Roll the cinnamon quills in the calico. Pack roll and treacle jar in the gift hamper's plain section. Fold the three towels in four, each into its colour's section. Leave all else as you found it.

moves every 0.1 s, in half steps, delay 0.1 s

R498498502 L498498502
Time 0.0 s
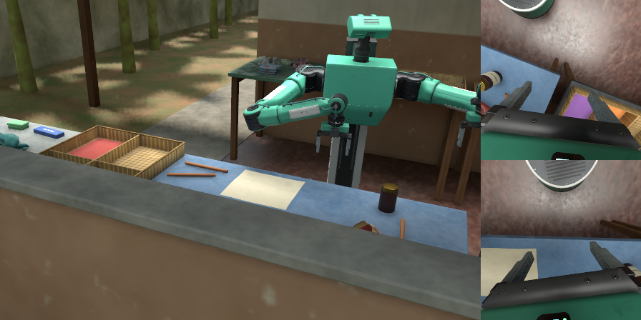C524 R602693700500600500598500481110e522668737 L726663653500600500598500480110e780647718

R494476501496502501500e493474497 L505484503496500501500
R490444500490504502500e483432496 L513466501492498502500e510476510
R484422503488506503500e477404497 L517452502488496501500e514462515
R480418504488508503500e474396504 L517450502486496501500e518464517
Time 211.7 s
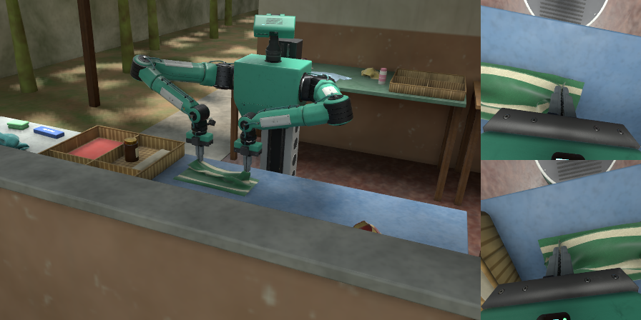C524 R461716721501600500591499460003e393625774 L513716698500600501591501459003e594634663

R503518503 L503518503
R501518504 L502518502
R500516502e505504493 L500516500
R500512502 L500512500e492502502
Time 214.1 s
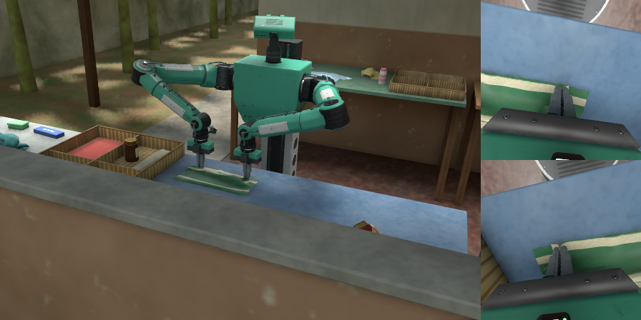C524 R461724721500600500591500459003e394629771 L513724699500600499591500459003e592637663

R498500502500500500514 L502500500500500500515
R497500503500500500507 L506500499500500500507
R495500505500500500512 L508500498500500500506
R495500505 L510500498
R495500503500500500511 L510500498500500500514
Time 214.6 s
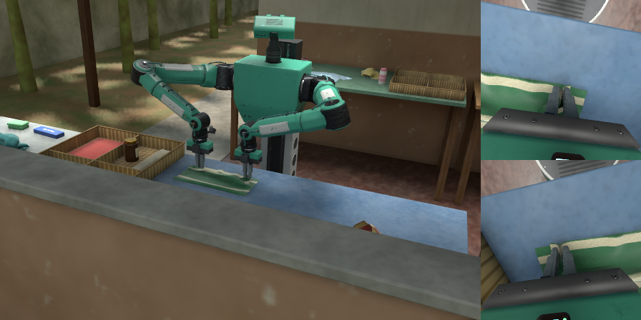C524 R460724722500600500591500459017e393629772 L514724698500600500591500459017e594637663

R495500503 L508500498
R493500504500500500506 L508500498500500500507
R493500506 L510500498
R495500505500500500507 L510500498500500500507
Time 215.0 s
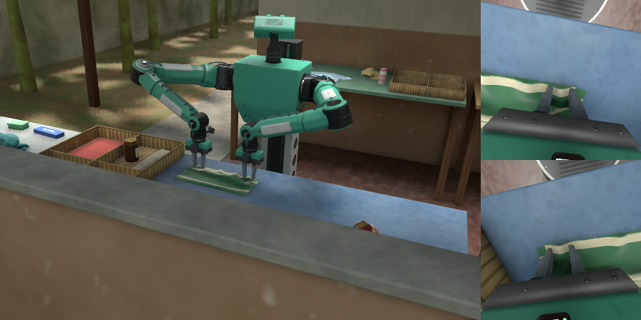C524 R458724723500600500591500459030e392629774 L515724697500600500591500459030e595637662

R495500503 L508500498
R493500504500500502507 L508500498500500500507
R493500506 L510500498
R497500505500500500500 L508500498
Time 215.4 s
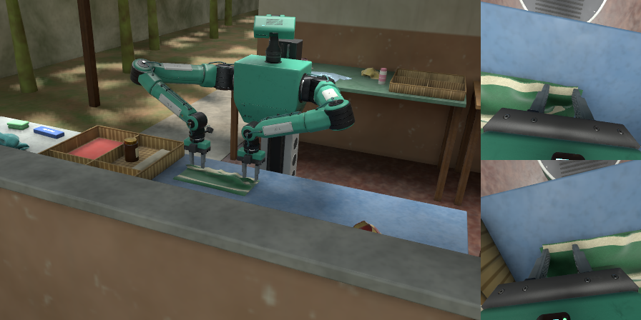C524 R457724723500600500591500459044e391629776 L517724697500600500591500459044e597637662

R498500502
hold
hold
R500486502 L502488500
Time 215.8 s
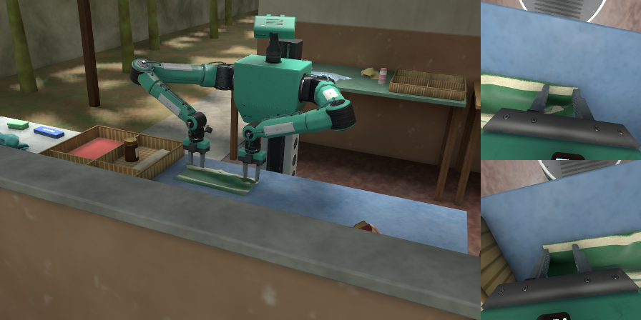C524 R456724724500600500591500459044e391629776 L517724697500600500591500459044e598637662

R498474502 L502476498
R498468502 L502468498
R500464502 L503466497
R502452498e502472508 L501452496502498500500
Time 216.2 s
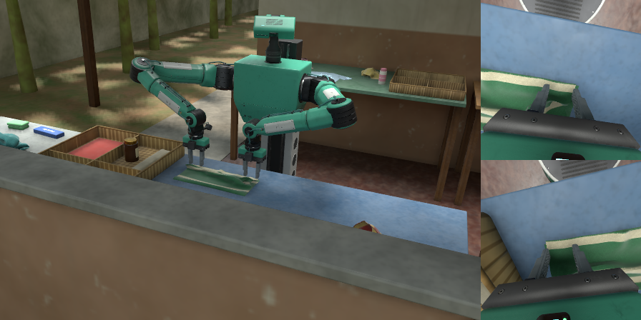C524 R456719724500600500591500459044e391626779 L518719696500600500591500458044e599634663

R498438492e502466510 L498436492
R496430491500498500500e501468514 L496430491
R496430491e501470514 L494430493
R496432491e504472509 L497432495
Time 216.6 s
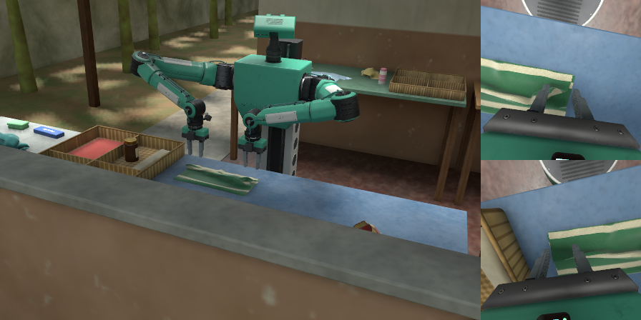C524 R455706722500600500592500460044e391619782 L517706694500600501591500459044e601626664

R497432488e506472507 L496432493
R499432488e506472507 L496432493500498500500
R500434490 L496436493
R499458494500498500500 L499458496
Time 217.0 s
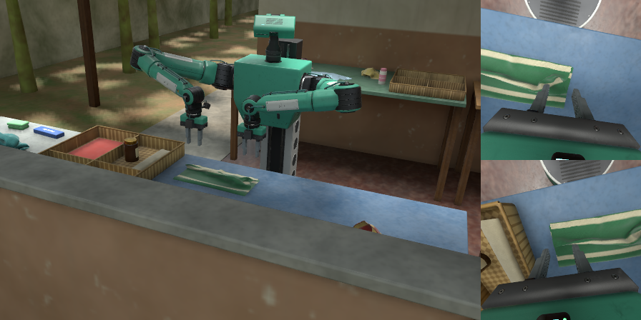C524 R454691719500600500592500460044e392613784 L516691692500600501592500460044e603619665

R500486500
L500498500
hold
R502504502500500500505 L503504503500500500504
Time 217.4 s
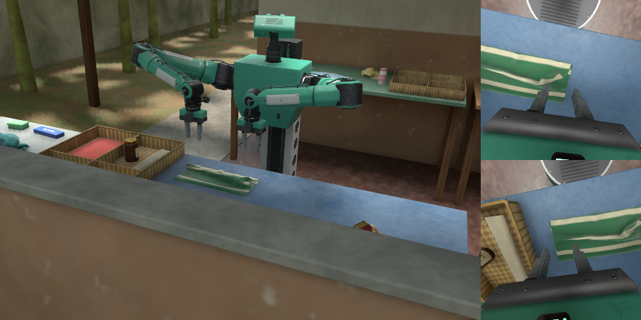C524 R454688719500600500592500460044e392612785 L515687692500600501592500460044e603618665

R504526507500502500500 L503528505
R504552511 L504554507498502500500
R507566513500502502500 L504566507e490530494
R509566512500502502500e500524482 L504566509e490530494
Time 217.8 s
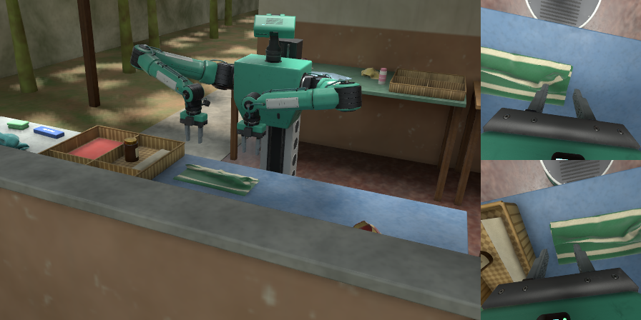C524 R454695720500600500591500459049e391617783 L516696693500600500591500459048e602623664

R509564514500502500500e500524482 L504566511e490534494
R510566518500504500504e498528482 L505568513500502500505
R510566518e498532482 L504566511
R509560514500502500497e500530482 L504562509498502502497
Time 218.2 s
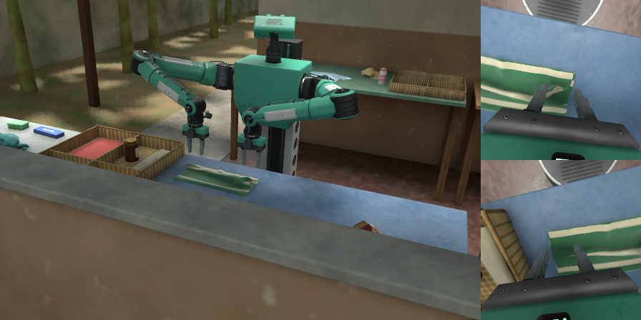C524 R456710723500600500590500457053e391623779 L516711695501600500591499459053e599630663

R506546509 L503546505
R505532505 L503532503500500500500
R502524502 L502524502
R502522502 L502522502
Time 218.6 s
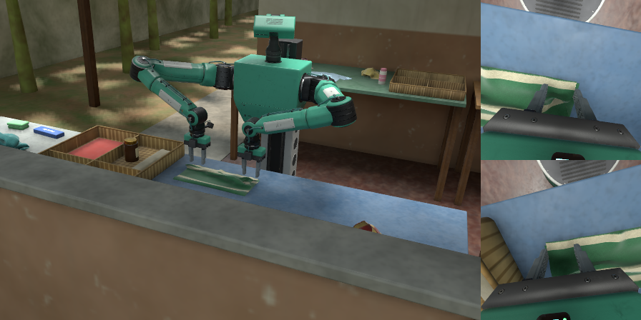C524 R457720725500600501590501457050e391627776 L517720696500600500591500458050e598635663

R502512500 L502514502
L500504502
hold
hold
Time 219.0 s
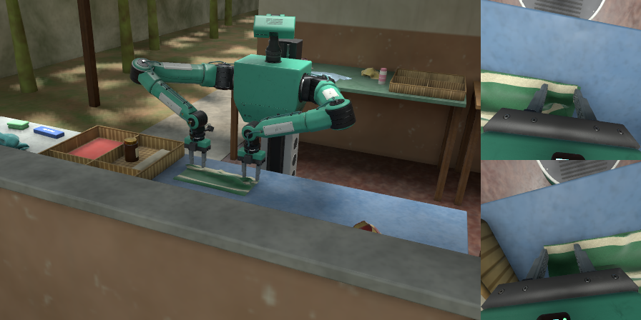C524 R457723725500600500590500457050e391628776 L517723696500600500591500458050e597637662

R500500502
R500502502 L502500502
R500504502 L502504502
R502504502 L502506502
R502504502 L500504500
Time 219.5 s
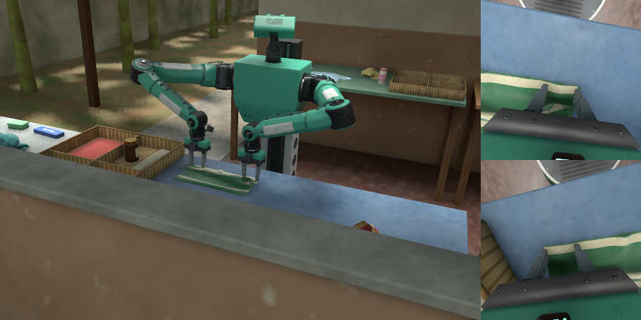C524 R457723725500600501590500457050e391629776 L517724696500600500591500458050e597637662

R502504500 L502506500
R500504500
R500506502
R502504500500500500494 L500504502500500500494
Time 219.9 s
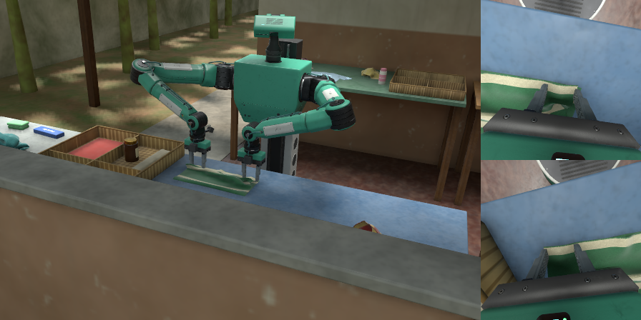C524 R457724725500600500590500457050e391629776 L517724696500600500591500458050e597637662

hold
R504504499500500500494 L498506502
R506504499 L497506503500500500495
R506504499500500502494 L495504503
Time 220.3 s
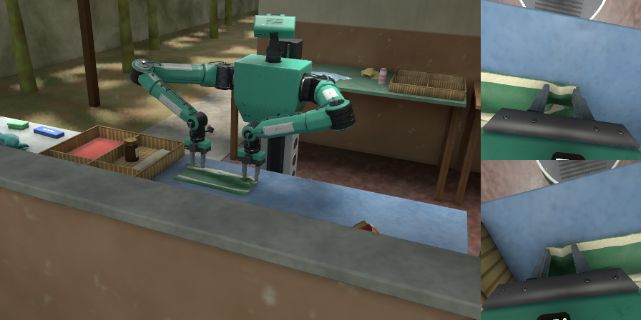C524 R458724724500600500590500457040e391629775 L516724696500600500591500458040e597637662

R506504499 L497504503500500500495
R506504501500500500495 L497506505
R506504501 L497506505500498500494
R506504501500500500495 L497504505
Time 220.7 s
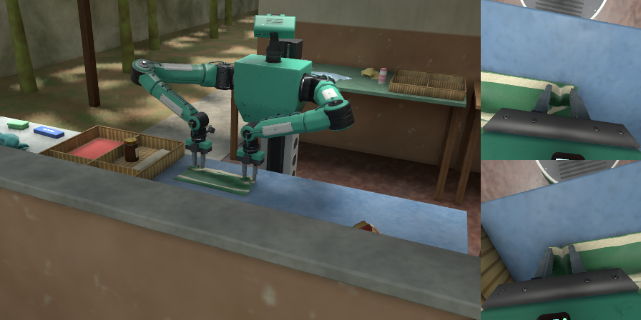C524 R459724724500600500590500457030e392629774 L515724697499600500591500458029e595638662

R506504499 L497504503500500500495
R506504499500500500495 L497504503
R506504499 L497506503500500500495
R506504501500500500494 L495506505
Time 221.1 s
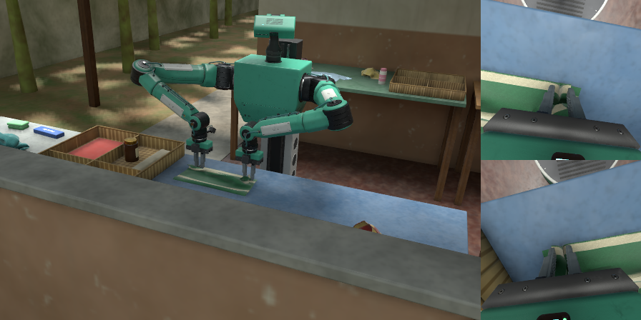C524 R460724723500600500590500457020e392630773 L514724697499600500591500458019e594638662

R508504500 L497504505500500500495
R506504501502500500496 L497504505
R506504499 L497506505502500500495
R506504499500500500497 L497504503
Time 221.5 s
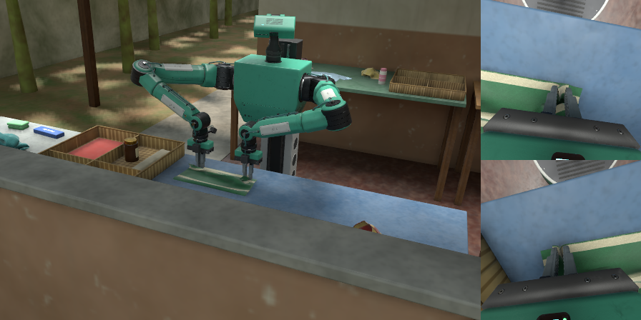C524 R461724723500600500590500457010e393630772 L513724697500600500591500458010e593638662

R508504498 L497504503500500500497
R508504500500500500497 L495506505
R506504501 L495506505500500500497
R506504501 L497504503
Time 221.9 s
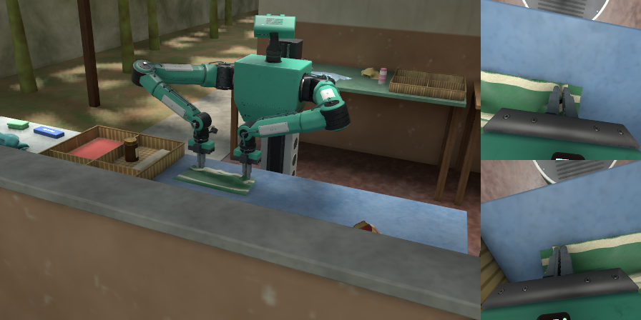C524 R462724723500600500590500456003e394630770 L512724698500600500591500458003e592638663

L498504502
hold
R502506502500498500504
hold
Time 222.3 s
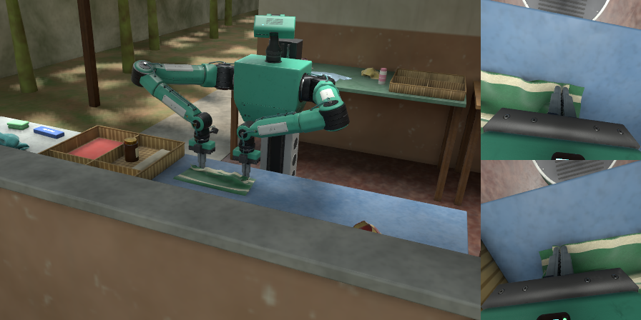C524 R462724722500600500590500457003e394630770 L512724698500600500591500458003e592638663

R502504502
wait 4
R499484494 L499486496
R495466487 L498468490500502500500
R492454483500500498500 L495456487
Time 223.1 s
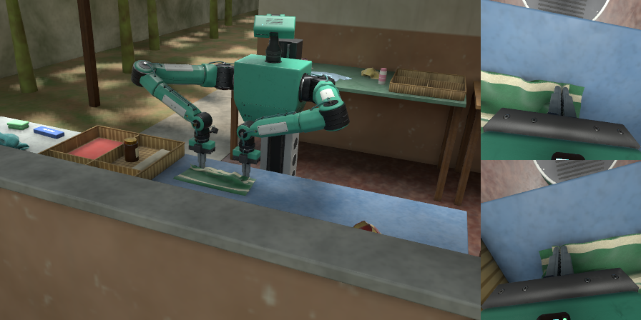C524 R462722721500600500590500457003e394628771 L511722697500600500591500458003e592636663

R492452483 L495454485500502502500
R492456481 L492458481
R493460477 L491462477500500500500
R493462475e507478496 L491462475
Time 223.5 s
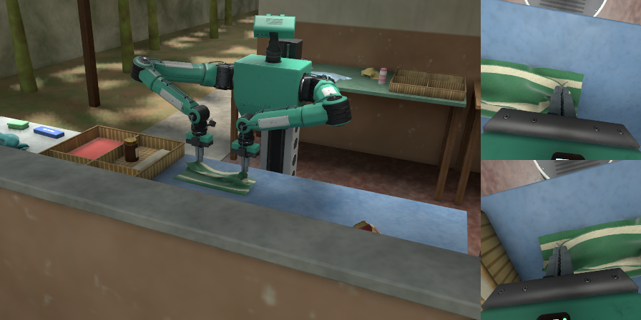C524 R460712717501600500590499457003e393624773 L510713693500600500590500457003e594632663

R491464475 L493462475e501476504
R491464475502498500500 L493464477
R490462473 L489464480500498500500
R490464473 L489464478
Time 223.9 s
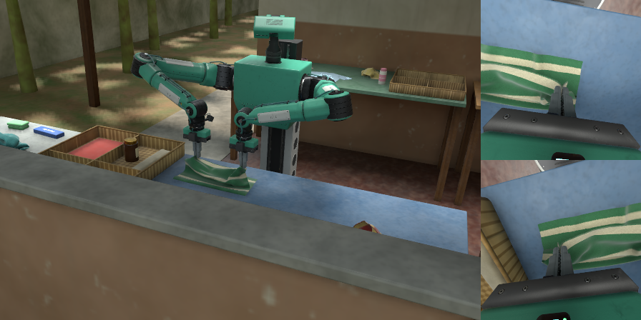C524 R458704711501600501591499458003e395620773 L507705688500600500590500457003e594627664

R491464475 L491462475
R491462477 L493462477
R491462475498498500500 L491464477
R488468472e508484490 L490466473500498500500
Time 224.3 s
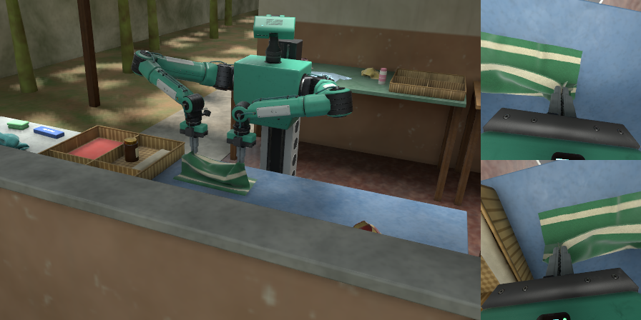C524 R455696705501600501591499458003e395617772 L505697682500600500591500458003e595624664

R487472470 L489468470
R487472468 L489470468
R487472468 L489472468
R487468468 L487470470498498500500
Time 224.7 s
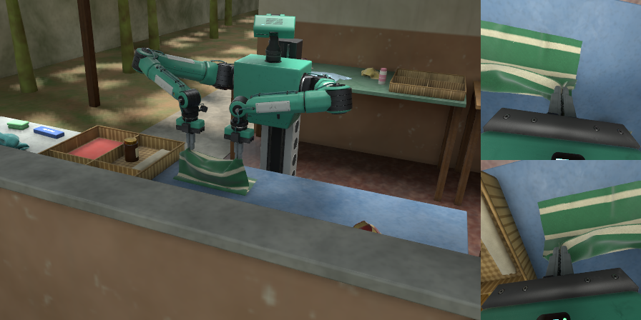C524 R452690698501600500591499459003e397615770 L502690675500600501591500459003e594622664

R487468470500498502500 L487470470
R487470468 L487470470
R487472466 L485470468
R485472467 L485472468e484490503
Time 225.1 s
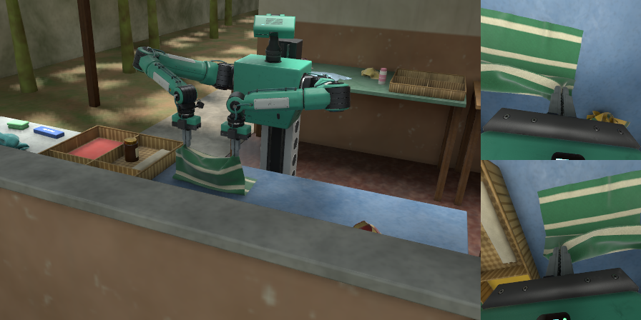C524 R449684691500600501591500460003e399613767 L499684668500600500591500459003e591620665

R485474468498498500500 L487476468e484490503
R487490468 L489490468
R487506466 L489506468
R486516464e514510472 L487514468
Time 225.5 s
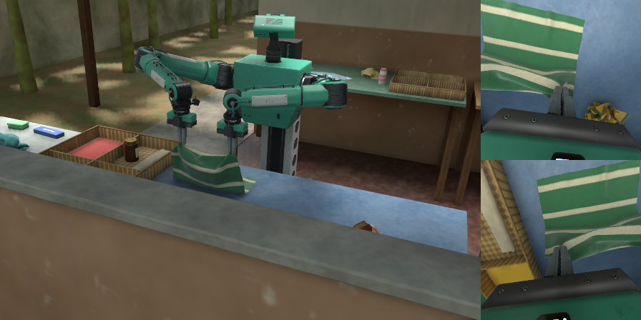C524 R445681684501600500592500460003e401614764 L496680661500600500591500459003e588619665

R486516464e514508472 L487514468
R487514468 L489514468
R487514470 L487514470
R487518468 L487520468
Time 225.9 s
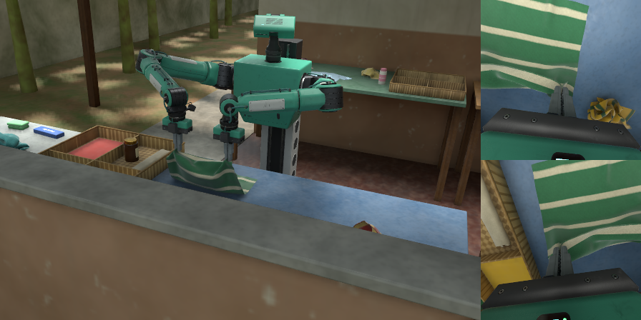C524 R442685676501600500592500460003e403616759 L493684654500600500591500459003e584622665

R487522466 L487524466
R488526466 L486526464
R487526466 L487526466
R487528468 L489524468
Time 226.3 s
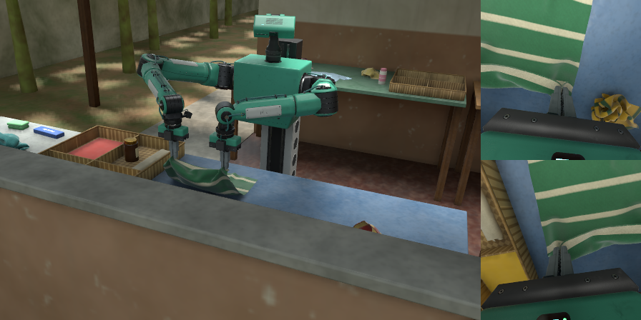C524 R439690668501600500592500460003e406620753 L489690646500600500591500459003e580627665

R488524474e517516474 L493524475e478516503
R500514498 L502514500e494506501
R513500524 L514500526e512498497
R519494539 L518494537e518496496
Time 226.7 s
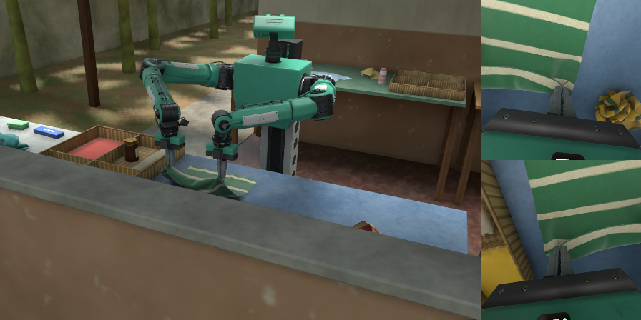C524 R437695665500600500592500460003e407621752 L488694643500600500591500459003e579628665

R519494541 L515496540e516498499
R517500539 L516502537e516500499
R516498537 L516502535500498500500
R516496537502500500500 L516500535
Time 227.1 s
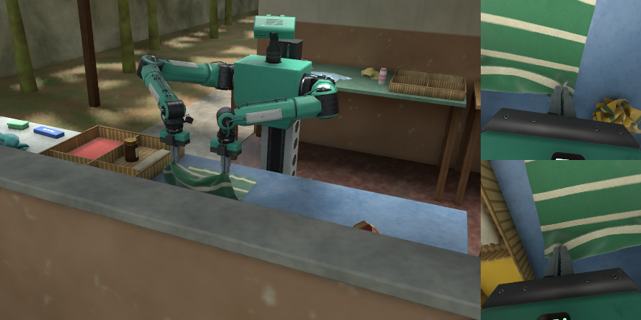C524 R441694673500600500592500460003e403619757 L492694651500600500591500460003e584627664

R516500537 L516500537
R516508537 L516506537
R516516535 L514516536
R514518536e492502512 L514522536502500500500
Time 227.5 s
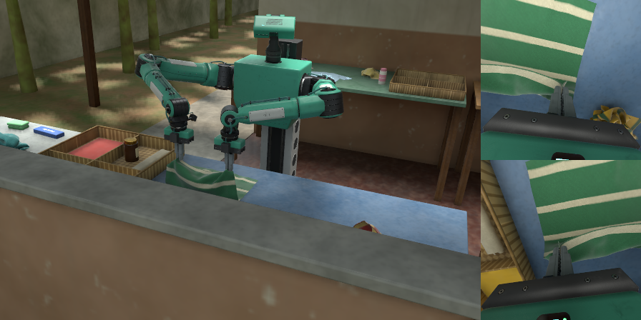C524 R444695681500600500592500460003e401620761 L495695659500600499592500460003e587627664

R514518536e492502512 L516520535
R516518535e492506510 L518520535
R518520537e491508508 L518522537
R518522537e491508508 L516524537
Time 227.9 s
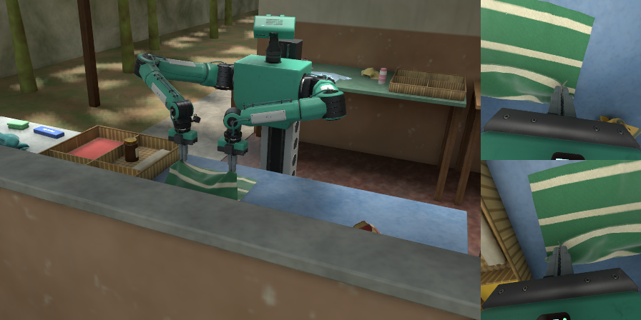C524 R447700688500600500592500460003e399620764 L498700666500600500592500460003e590628663

R516522535 L513522534
R515524532 L515520532
R515524530 L517520529
R514524528 L515522530
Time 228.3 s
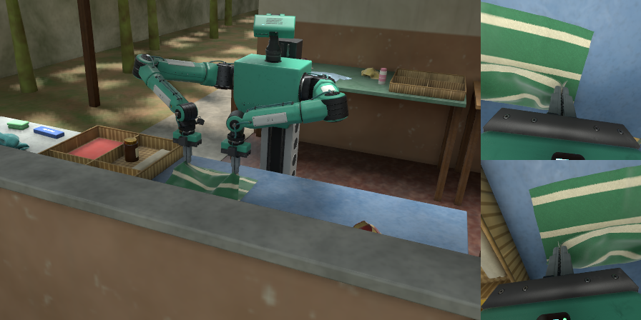C524 R451706696500600500592500460003e397622766 L501706673500600500592500460003e592630663

R512522528 L513524530
R510522528 L515524532e502508500
R513522530e497508505 L515524532e502506500
R513522530e497506503 L515522532
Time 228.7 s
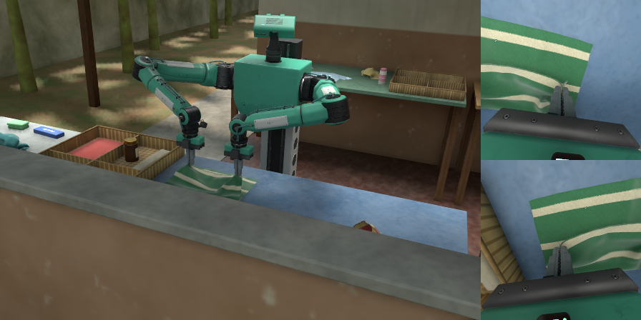C524 R453711702500600500592500460003e396624768 L504711680500600500592500460003e592632663

R510520528e497508503 L512520528
R508514519 L508514517
hold
hold
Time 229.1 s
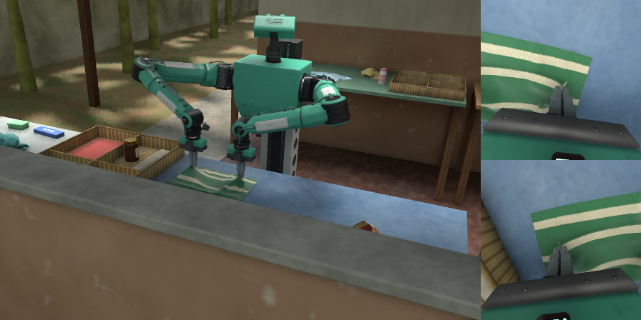C524 R455715706500600500592500460003e395625768 L506715684500600500592500460003e592633663

hold
hold
R505504513 L506502511
R511510524 L511506520
R514510528 L513508524500502502500
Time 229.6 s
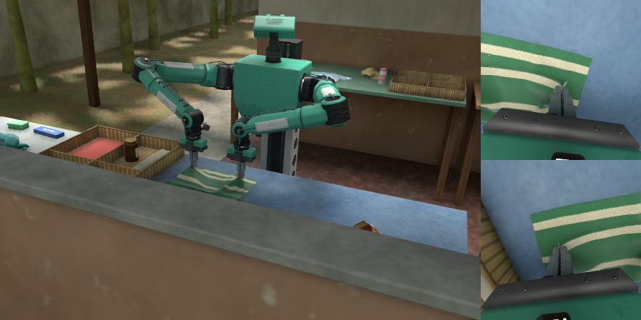C524 R455716708500600501592500460003e395626769 L507716686500600500592500460003e593634663

R512510526 L513508522
R512512526 L513510522
R512512526 L511510522500502500500
R514510528500502500500 L511508524
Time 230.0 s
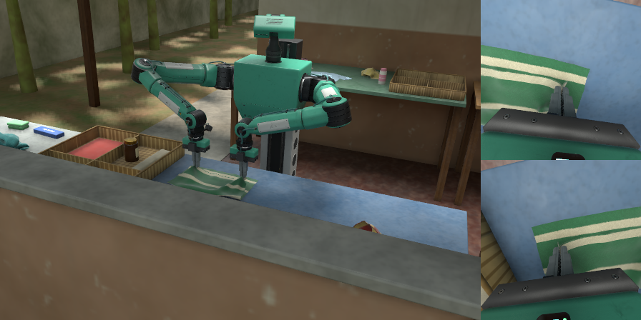C524 R458718713500600500592500460003e394627770 L509718690499600500591501459003e594635663

R514508528 L511506524
R514508528e498500502 L514506526
R514508526 L511508524
R512506516 L506508517500502500500
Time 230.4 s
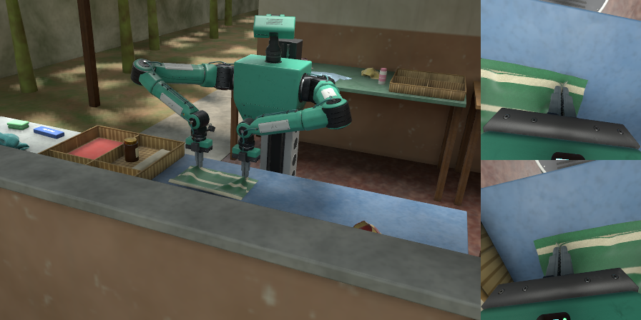C524 R461721719500600500591500459003e394628771 L512720695499600500591501458003e594637663

R508506509500502500500 L503506512
R505506505 L500506508e492500500
R505506505 L500508508
R505506503 L501508506
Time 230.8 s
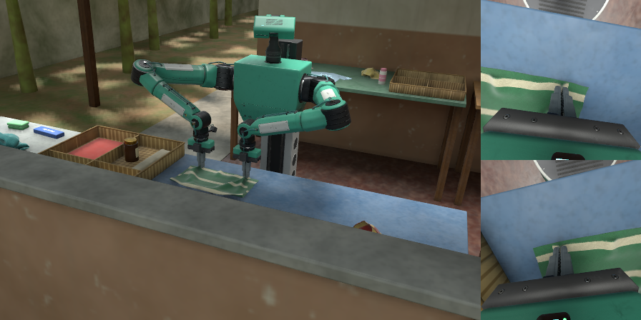C524 R462722721500600500591500459003e394628770 L512722697499600500591501458003e592637663

R504506501 L503506503
L502502500
R502500502
hold
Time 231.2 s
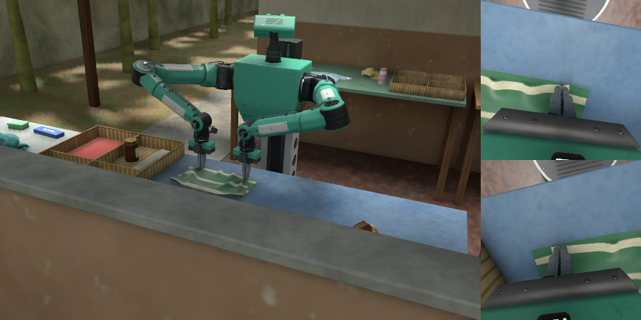C524 R462724721500600500591500459003e394629770 L512723698500600500591501458003e592638663

L500498502
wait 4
R500500502 L502500502
L502502502
R502502502
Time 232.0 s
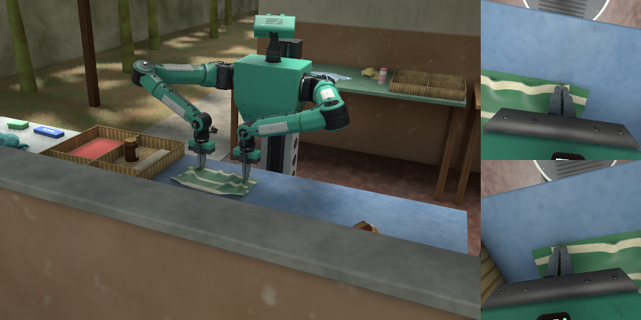C524 R462724721500600500591500459003e394629770 L512723698499600500591501458003e592638662

L500500500
R500500502500500500514 L500500500500500500508
R497502503500500500508 L504500501
R495500503500500500506 L510500498500500500510
